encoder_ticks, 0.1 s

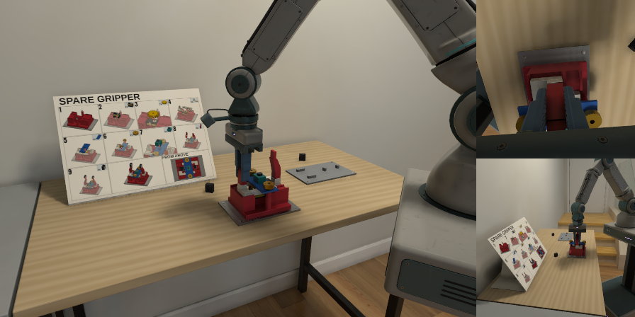R joints 9 34 15 114 -15 34 -38, 520 22 103, 0 0 -100, 81 -58 0, 19. Torso joints 552. Base. Camera 172 670 415, 46 -82 -34, -87 -49 1
2153,2435,2218,3345,1875,2433,1611,19,552,0,0,2048

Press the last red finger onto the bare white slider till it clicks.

2153,2429,2218,3347,1875,2436,1611,0,552,0,0,2048
